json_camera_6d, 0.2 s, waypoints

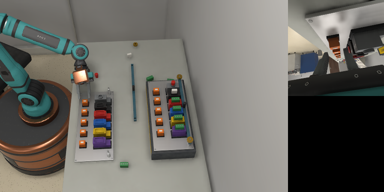R -308 1 1577, 8 99 8, 99 -9 8, 40. Camera 1338, 0 -59 -81
{"arm": {"position": [-0.308, 0.001, 1.577], "rotation": [-0.084, -0.068, 0.994, 0.993, -0.091, 0.078], "gripper": 0.040}}

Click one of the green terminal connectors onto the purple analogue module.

{"arm": {"position": [-0.316, -0.043, 1.600], "rotation": [-0.306, -0.201, 0.931, 0.921, -0.310, 0.236], "gripper": 0.040}}
